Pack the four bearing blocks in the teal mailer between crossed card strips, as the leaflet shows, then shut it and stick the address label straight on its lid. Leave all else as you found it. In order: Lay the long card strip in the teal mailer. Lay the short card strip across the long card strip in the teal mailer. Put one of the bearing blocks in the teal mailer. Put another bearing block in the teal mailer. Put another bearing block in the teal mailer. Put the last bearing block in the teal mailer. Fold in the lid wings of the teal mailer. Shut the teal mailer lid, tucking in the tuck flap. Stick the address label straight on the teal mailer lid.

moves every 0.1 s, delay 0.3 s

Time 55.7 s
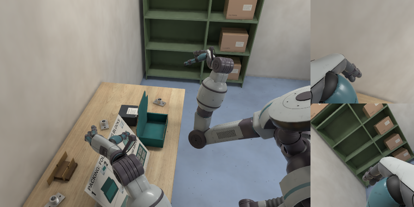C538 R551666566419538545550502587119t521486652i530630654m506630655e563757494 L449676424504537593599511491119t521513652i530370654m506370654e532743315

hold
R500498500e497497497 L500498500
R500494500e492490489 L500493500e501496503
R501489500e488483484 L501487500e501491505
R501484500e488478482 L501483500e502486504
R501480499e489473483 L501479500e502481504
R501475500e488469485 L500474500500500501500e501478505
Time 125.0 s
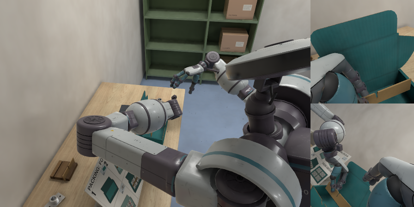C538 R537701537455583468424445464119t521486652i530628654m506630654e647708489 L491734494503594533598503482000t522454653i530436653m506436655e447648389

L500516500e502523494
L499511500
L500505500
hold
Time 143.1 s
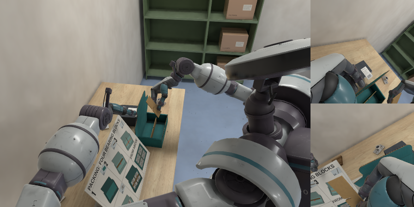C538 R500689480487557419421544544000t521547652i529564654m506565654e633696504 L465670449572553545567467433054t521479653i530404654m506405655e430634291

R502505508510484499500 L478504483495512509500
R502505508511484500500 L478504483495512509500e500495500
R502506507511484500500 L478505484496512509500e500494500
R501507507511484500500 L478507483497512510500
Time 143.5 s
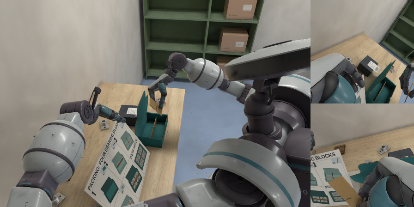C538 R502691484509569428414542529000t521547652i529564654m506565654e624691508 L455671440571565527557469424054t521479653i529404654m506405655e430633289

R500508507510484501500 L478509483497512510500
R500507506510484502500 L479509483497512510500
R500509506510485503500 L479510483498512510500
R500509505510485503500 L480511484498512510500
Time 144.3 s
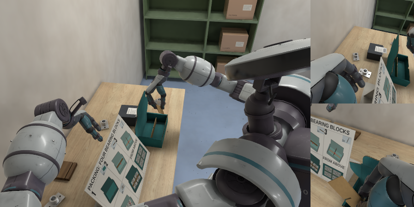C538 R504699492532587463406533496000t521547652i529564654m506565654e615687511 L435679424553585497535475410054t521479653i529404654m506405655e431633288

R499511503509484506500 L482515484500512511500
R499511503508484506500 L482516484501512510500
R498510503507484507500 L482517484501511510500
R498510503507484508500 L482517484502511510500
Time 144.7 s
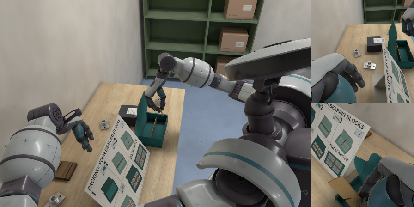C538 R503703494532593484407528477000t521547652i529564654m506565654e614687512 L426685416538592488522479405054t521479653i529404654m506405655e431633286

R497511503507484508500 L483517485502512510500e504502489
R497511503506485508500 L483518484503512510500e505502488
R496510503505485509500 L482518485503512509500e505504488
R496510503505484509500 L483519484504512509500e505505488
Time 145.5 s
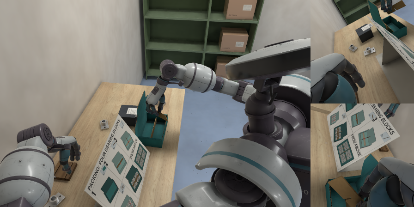C538 R500714498507599515424515436000t521547652i529564654m506565654e619689510 L408702401502599488489488401054t521479653i529404654m506405655e436637275

R494508504503484510500 L483520486506512508500
R494510504502485510500 L482521486506511508500
R494511503501485510500 L483523487506511508500
R495511503500484510500 L484525488506511507500
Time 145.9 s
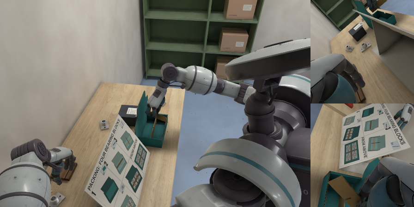C538 R497717500490598518438509422000t521547652i529564654m506565654e621691508 L401709396489599495475492403054t521479653i529404654m506405655e438640270

R495511504499484510500 L486525490507511506500
R494514503499486509500 L488526494506510506500e503508497
R493517503500488507500 L490527497505507505500e501508501
R495513502500493505500 L493519499503504503500
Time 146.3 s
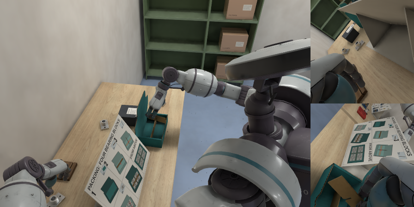C538 R493721501471595515458502409000t521547652i529564654m506565654e623694506 L394719390477597507459497409054t521479653i529404654m506405655e441644266

R498506501 L497509499
hold
hold
Rt500516495m501496499
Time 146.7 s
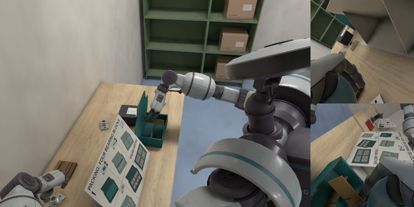C538 R490727502458591507475496403000t521547652i529564654m506565654e622698504 L389730389472595517449500414054t521479653i529404654m506405655e441648266

L500500500
R499502500500499499500 L499503500t500496500i500502500m500503500
R498508501498496499500 L496512500t500493500i500505500m500506500
R497513501497494499500 L493521500
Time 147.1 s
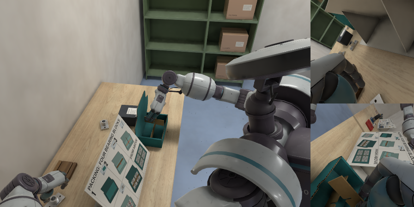C538 R490727502458591507475496403000t521547652i529564654m506566654e622698504 L389730389472594517449500414054t521479653i529404654m506405655e441648266

R497516501497493498500 L491525501t500495500i500504500m500506500
R497514502497494498500m500494497 L491524502t500496500i500504500m500506500
R498508501498496499500 L493522502t500496500i500504500m500506500
L495518502500500500500t500496500i500504500m500506500e497506509
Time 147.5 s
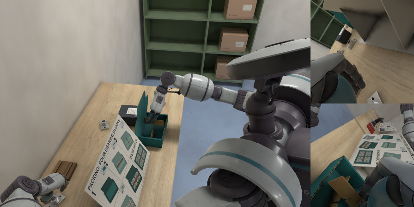C538 R490730502459591503480494402000t521547653i529565654m506566655e619699503 L387735388472595517449500414044t521474653i529408654m506410655e441650267

L497512502t500496500i500504501m500506500
L498506501t500496500i500504501m500506500
L500503500t500496500i500505500m500500499
Lt500501499i500507499m500499499
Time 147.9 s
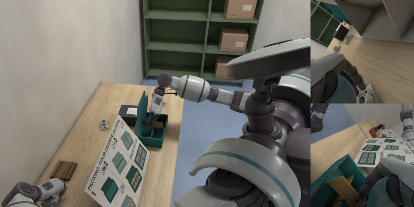C538 R489734502461592498486491401000t521547653i529565654m506566654e615700503 L384744390473595517449500414034t521469653i529413654m506417655e440654272

Li500507499
Lt500501500i500502500
Lt501493499m500502499
Lt501488498i500502499m500503499
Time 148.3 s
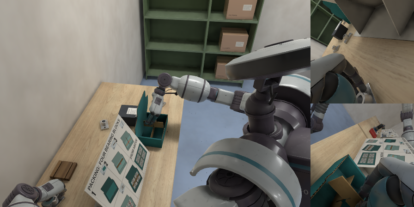C538 R489734502461592498486492401000t521547653i529565654m506566654e615700503 L384746390472595517449500414028t521467653i529419655m506418655e440655273

Lt501489498
Li500505498
Lt500490498i500507498m500504499
Lt500489498
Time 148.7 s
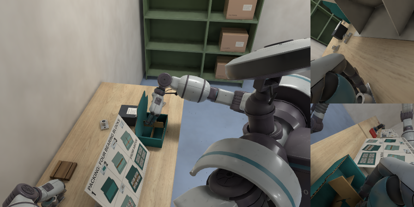C538 R489734502461592498486492401000t521547653i529565654m506566654e615700503 L384746390472595517449500414026t522466653i529420655m506418654e440655272

hold
Lt501488497i500507498m501505498
Lt501488497m501506498
R500500500500501501500 Lt501487497i500508498
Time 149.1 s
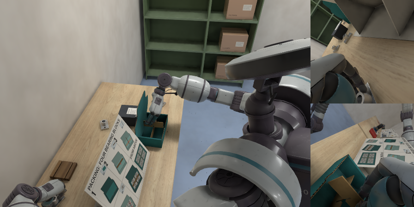C538 R489734502461592498486492401000t521547653i529565654m506566654e615700503 L384746390472595517449500414025t522465653i530421654m505418654e440655273

R501501501500502502500
R502502501500502503500
R501504501
R501508500
R500511500
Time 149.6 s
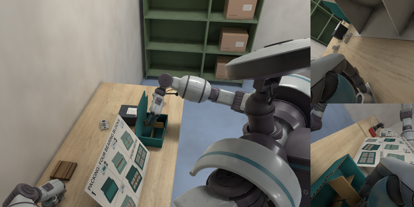C538 R489734502459591499484491402000t521547653i529565654m506566654e616700503 L384746390472595517449500414024t522464653i530421654m506418654e440655273

R500512500
R500512500 Lt501486496m500507498
R500512500 Li499508498
R500512500 Lt501485496
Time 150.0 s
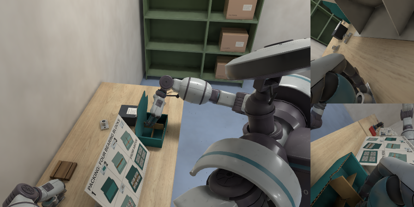C538 R489739502458591499484491402000t521547653i529565654m506566654e618702501 L384746390472595517449500414024t522464653i530421654m506418654e440655273

R500511500
R500510500
R500508500
R500505500 Lt501485496i500509497
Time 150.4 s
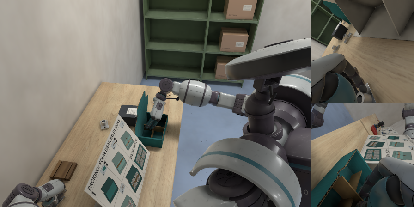C538 R489744502458591499484491402000t521547653i529565654m506566654e618703500 L384746390472595517449500414024t522464653i530421654m505419654e440655273

Lt501484496m501508497
R500500500
hold
Rt501510496i500493497m500496498
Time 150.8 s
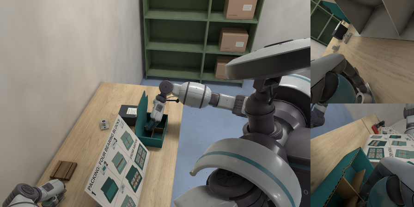C538 R489746502458591499484491402000t521547653i529565654m506566654e618704499 L384746390472595517449500414024t522464653i530422654m506419654e440655273

R500499500t500502499i500498499m500499499
Rt500499500i500501500m500501500
hold
Ri500501500m500501500
Rt500499500i500501500m500501500
Rt500496500i500504500m500504500
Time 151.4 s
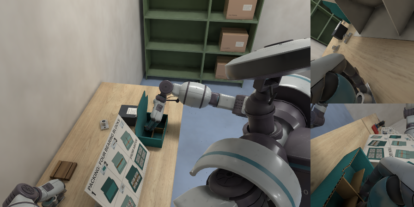C538 R489746502458591499484491402001t521545653i529566655m506567655e618704499 L384746390472595517449500414024t522464653i530422654m506419654e440655273

Rt500493500i500510500m500508500
Ri500508500
Rt500498500i501505500
Rt500501500
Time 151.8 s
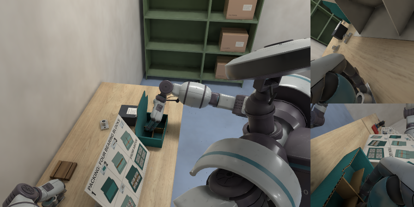C538 R489746502458591499484491402006t521543653i529569655m506569654e618704499 L384746390472595517449500414024t522464653i530422654m506419654e440655273

Rt500501500i501502500m500502500
R500498500t500496500i500505500m500505500 L499497500
R500494500t500492500i500508500m500508500 L500491500
R501486500t500489500i500510500m500510500 L503478502
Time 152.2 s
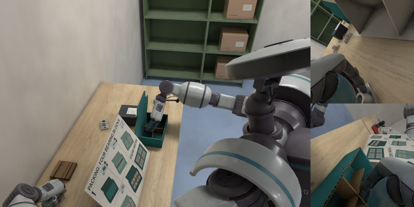C538 R489746502458591499484491402015t521540653i530575655m506575655e618704499 L384746390472595517449500414024t522464653i530422654m506419654e440655273

R503479499t500489500i500511500m500511500 L506466504500499500500
R506476500500503500500t500489500i500511500m500511500 L511458508500498500500
R509477501500506500500t500491500i500509500m500509500 L517454511500497500500e500480492
R511479504500509500500 L521453513500497500500e500479493
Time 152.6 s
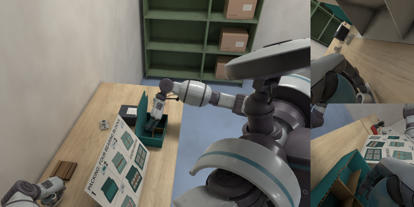C538 R490740502458591499484491402037t521529653i530586654m506586654e618702501 L385737391472595516450500414024t522464653i530422654m506419654e440652270

R512479507500511500500 L523453514500497500500
R512482509500513499500 L525455516500497499500
R512485511500515499500 L525456516500497499500
R512486513500515499500 L526456517500497500500
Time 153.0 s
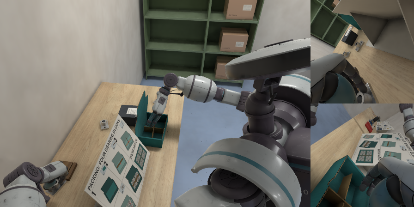C538 R494730504458591505471492405054t521521653i530595655m506595655e626699502 L393717396471594515454500411024t522464653i530422654m506419654e440643267

R513487515500515499500 L528458517500497500500e497486503
R513488515500515500500e522487503 L530459519500497499500e496486506
R512488517500514500500 L531461520500497499500e495488508
R511489517500514499500 L532463521500497500500
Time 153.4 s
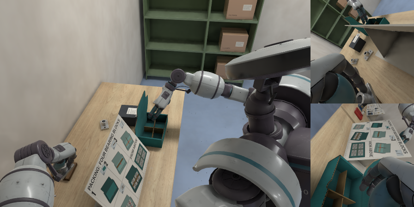C538 R499725509462592513452493412054t521521653i530595655m506595655e633695503 L403700403470594514458500409024t522464653i530422654m506419654e440640267

R510490518500515499500 L534466521500497500500
R510489519500515499500 L537469523500497500500
R509490519500515499500 L539473523500497500500
R508490520500515500500 L542477525500497499500e490490524
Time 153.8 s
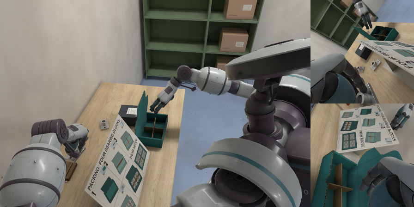C538 R504719518468592522432494427054t521521653i530595655m506595655e644689505 L419682413470595512463500407024t522464653i530422654m506419654e437633272

R507491520500515500500 L543482526500497499500e489489528
R506491521500515499500 L544489526500497500500e489493531
R504492521500514499500 L545496526500497500500e490497534
R503491522500514499500 L545501526501497500500e491499538
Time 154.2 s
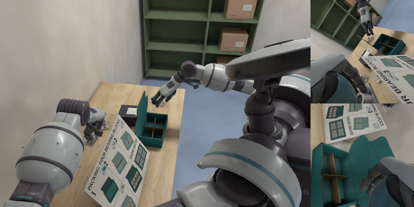C538 R508715527476593529417495445054t521521653i530595655m506595655e648685505 L437672424470595510468500405024t522464653i530422654m506419654e432629282

R502492522500515499500 L546507526501497500500e491501540
R501495522500515499500 L545515525500497500500e492506544
R500493523500515500500 L543516526501497500500e495507547
R499497523500515500500 L542520526500497500500i499508498m501509496
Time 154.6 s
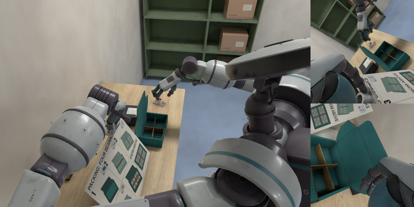C538 R510712536483593532407497462054t521521653i530595655m506595655e649683506 L454672434469595509472500404024t522464653i530422654m506419654e429628294

R497499523500515499500 L540522526500497500500
R494501523500515499500 L538524528501498500500
R492504522500515499500 L536525530501498500500e503516552
R491507520500515499500 L532528532e506517552
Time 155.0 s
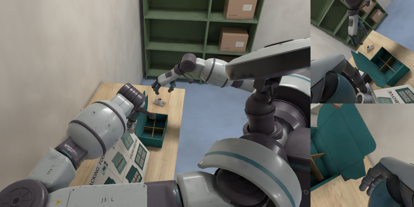C538 R510710546492593535401497485054t521521653i530595655m506595655e646684507 L472680446469595507477500403024t522464653i530422654m506419654e426632315

R490509520500514500500 L528529534e509520549
R488510518500514500500 L522531535e511521543
R487513516500515499500 L515532537501500500500e513522540
R486515514500515499500 L507534538e513522534
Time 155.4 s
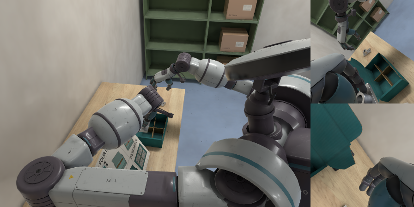C538 R506712557502594534401499510054t521521653i530595655m506595655e635689507 L488693461469595506480500402024t522465653i530422654m506419654e428641343

R487518512500515500500 L500536539
R489518512500514500500 L492535538
R492520511500513499500 L487536535
R495523508500511499500 L486535527e509517512
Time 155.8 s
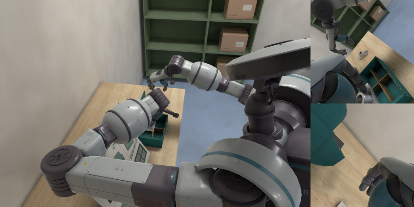C538 R501719564511594531406500533054t521521653i530595655m506595655e624694506 L492708478469595506480500402024t522465653i530422654m506419654e433651359

R497524506500508500500 L486533518e507515507
R500516503500505500500 L489521509
R500506500
hold
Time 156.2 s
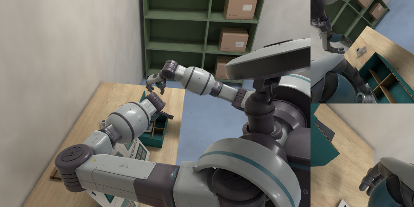C538 R499727568516595528412501548054t521521653i530595655m506595655e618698504 L488722490469595506480500402024t522465653i530422654m506419654e436657365

L499499499
R501501500
hold
Lt499483495m500508497
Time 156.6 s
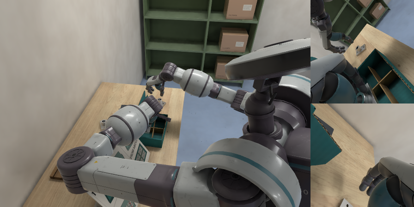C538 R499729568517595528413501550054t521521653i530595655m506595655e617699503 L486726491469595507480500402024t522465653i530422654m506419654e437660365

R500500501
hold
R500500500
hold
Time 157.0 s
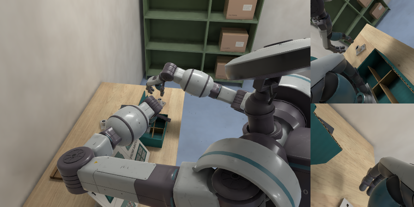C538 R499729568517595528413501550054t521521653i530595655m506595655e617699503 L486726491469595507480500402024t522465653i530422654m506419654e437660365

hold
Le500495503
Le498485505
Le497476508
Le498475508
L501500500499499500500e499479507
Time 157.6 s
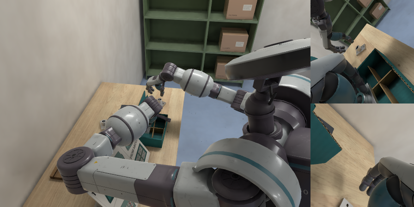C538 R499730568517595528413501550054t521521653i530595655m506595655e617699503 L486726491469595507480500402023t522464653i530422654m506419654e437657365

L500500500e499479507
Le499491502
hold
hold
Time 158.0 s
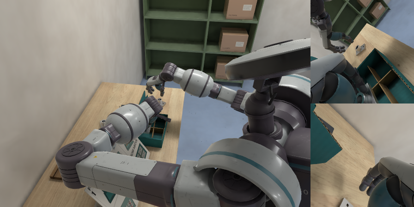C538 R499730568517595528413501550054t521521653i530595655m506595655e617699503 L486726491469595506481500402024t522464653i530422654m506419654e436652367

hold
R504512501t501503500i500498500m500498500 L498508500500502498500
R508524502500501501500t501506500i500495500m500495500 L496517500500504496500
R509529503501502501500m500495500 L496522500499503496500
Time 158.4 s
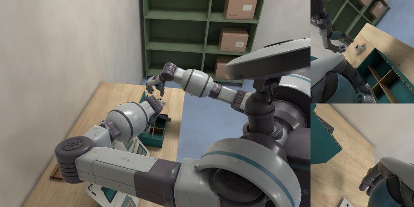C538 R499729568517595528413501550054t521521653i530595655m506595655e617699503 L485726491468595506481500402023t522464653i530422654m506419654e436650368

R507525505i500495500m500495500 L498521500e502509499
R505523505t500503500i500495500m500495500 L500520500e503510500
R505520505t500503500i500495500m500495500 L501519500e503511500
R503515503i500495500m500495500 L500518500e502511500
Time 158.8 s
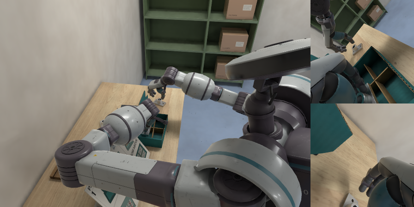C538 R502739569517594528414500552045t522526653i530591655m506591654e621703500 L484733491473596506477500403023t522464653i530422654m506419654e436654366

R501508502t500503500i500495500m500495500 L500515500e502510500
R500503501t499503500i500495500m500495500 L500511500e502508500
Rt499504500i500495500m500495500 L500508500e502505499
Rt500504500i500495500m500498500 L500505499e501503499
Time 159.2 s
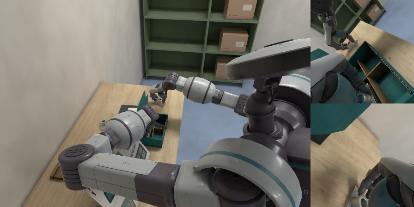C538 R503747571517594528414500552036t522528653i530585655m506585655e621704499 L484742491473596506477500403023t522464653i530422654m506419654e438659366

Rt500504500i500495500m500501500 Le500501500
Rt500502500i500498500m500498500
Rt501508498i500495498m500495498
Rt501514497i500491497m500493498
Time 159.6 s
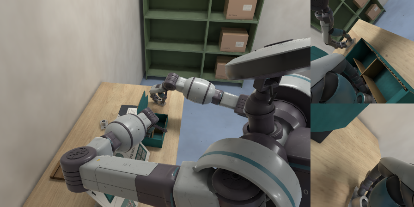C538 R503747572517594528414500552029t521531653i530580655m506581655e621704499 L484745491473596506477500403023t522464653i530422654m506419654e438660366

Rt501512497i500492497m500496498
Rt501512497i499492498m500495499
R500499499t501513497i499492498
hold
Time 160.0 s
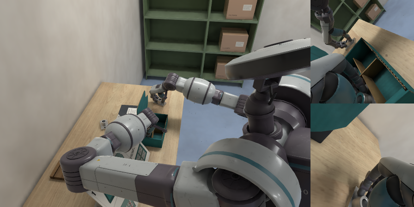C538 R503747571517594528414500552025t521533653i530578654m505580654e621704499 L484745491473596506477500403023t522464653i530422654m506419654e438661366

hold
hold
L500500500t500492498i500504499m500504498
Lt500499500i500501500m500501500
L501498500t500501500i500499500m500499500
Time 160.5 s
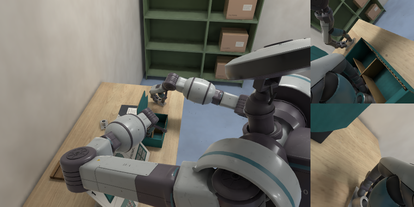C538 R503747571517594528414500552025t522533653i530578654m505580655e621704499 L484745491473596506477500403023t522464653i530422654m506419654e438661366

L501493500
L500485499t500500499i500499500m500499500
L499476499
L500478499t500501500i500499500e496485499
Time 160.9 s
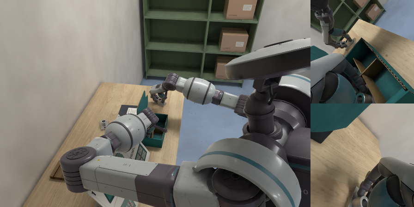C538 R503747571517594528414500552025t522533653i530578654m505579655e621704499 L484744491473596506477500403027t522467653i530421654m506418654e438661366

L500489500i500498500m500501500e498490501
L500498500i500498500m500500501
Li500498500
hold
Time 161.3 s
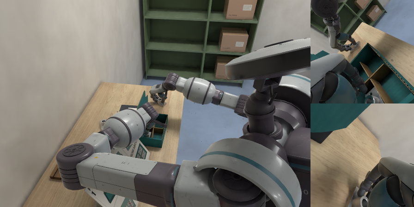C538 R503747571517594528414500552025t522533653i530578654m505580655e621704499 L484736491473596507477500403027t522467653i530420654m506418654e437656366

hold
R500495500 L502487498500503500500t500501500i500498500m500498499
R500489500 L504473495500506500500t500505500i500494500m500495499
R501479498500497500500 L503463493500509499500t500508500i500491500m500491500
R503473495500493500500 L502462490500511499500t500511500i500489500m500489500e491466490
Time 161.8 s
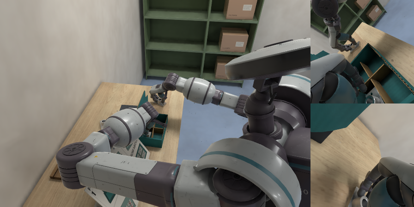C538 R503747571517594528414500552025t522533653i530578654m505579655e621704499 L484735491473596506476500403029t522467653i530418654m506417655e436654366

R503471493500488500500t500514496i500491497m501494497 L500459489500513499500t500509500
R504475491500484500500t500516496i500490497m501493497 L498458488499514499500
R506478488500482500500t500517496i500489497 L496458488499514498500
R508480485499482500500i499490497 L494457489499514498500i500499500
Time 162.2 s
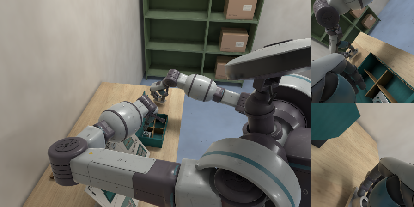C538 R504738570514594530411499545025t522533653i530578654m505580655e625699502 L486719488474596511462501407048t522476653i530407654m506407654e432640361

R508481483499482500500 L493458488499515499500
R508482481499482500500 L491458488498515499500e496475484
R507483480499482500500 L488459489498514499500e496481483
R507483480499482500500 L483460490499514499500e497490485
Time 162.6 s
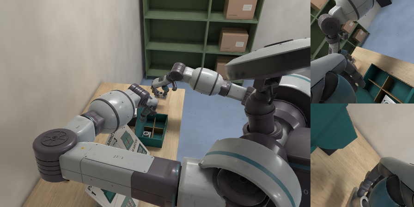C538 R506728564506594533402500520024t521534653i530577654m506579655e634692505 L484701483478596516443501418055t522480653i530405654m506405654e429627353

R506485479499482500500 L477465492499515498500e497498487
R505486479499482500500 L470470495498515499500
R503487478499482499500 L465481499498514499500
R502488478500482499500 L461491503499514499500
